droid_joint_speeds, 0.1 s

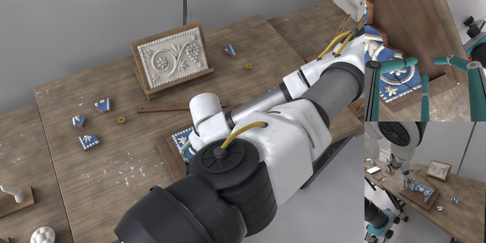R joints 60 92 -115 136 44 -55 -46, 243 -404 54, 0 0 -100, -25 97 0, 38, tips 0 -25 199, 22 13 199, -22 13 200. Torso joints 523. Base. Camera -50 -49 997, 40 -37 -84, -68 -74 0

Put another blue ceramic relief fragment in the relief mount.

[0.07, 0.20, 0.18, 0.22, 0.22, -0.20, -0.16, 0.71, 0.000, -0.050, 0.000, 0.050, 0.020, 0.000, -0.050, 0.020, 0.000, 0.000, 0.000, 0.000, 0.00]
